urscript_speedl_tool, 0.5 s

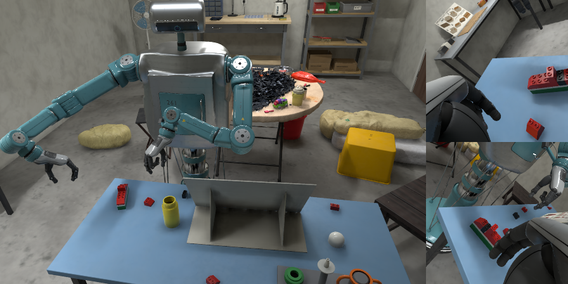R -599 695 909, 0 100 0, 95 0 30, 47, tips 15 16 124, 24 78 125, 7 78 125. L -250 700 972, -1 100 0, 64 1 77, 30, tips 15 -15 124, 15 -78 125, 6 -44 74. Base. Camera 859, -2 52 86, 100 3 0

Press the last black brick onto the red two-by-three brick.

speedl(in_tool([0.000, 0.000, 0.000, 0.00, 0.00, 0.00]), a=5) # right
rq_move(129) # right
set_thumb([0.000, 0.000, 0.000]) # right
set_index([0.000, 0.000, 0.000]) # right
set_middle([0.000, 0.000, 0.000]) # right
speedl(in_tool([-0.131, 0.105, 0.148, 0.00, 0.00, -0.82]), a=5) # left
rq_move(174) # left
set_thumb([0.000, 0.000, 0.000]) # left
set_index([0.000, 0.000, 0.000]) # left
set_middle([0.000, 0.000, 0.000]) # left
set_base([0.000, 0.000, 0.000])
